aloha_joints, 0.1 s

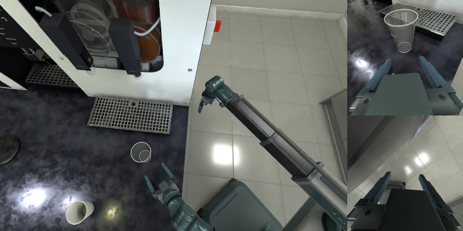R joints 0 149 193 0 -90 0, 793 -170 847, 0 0 -100, 0 -100 0, 80. L joints 15 3 39 23 -38 -28, 673 275 949, 82 -3 -57, -4 -100 0, 80. Torso joints 597. Camera 584 244 1739, 30 -24 -92, -63 -78 0
[0.258, 0.003, 0.039, 0.397, -0.670, -0.489, 1.00, 0.000, 0.149, 0.193, 0.000, -1.572, 0.000, 1.00, 0.597]

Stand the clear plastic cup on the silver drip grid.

[0.256, 0.005, 0.041, 0.395, -0.670, -0.487, 1.00, 0.000, 0.149, 0.193, 0.000, -1.572, 0.000, 1.00, 0.597]
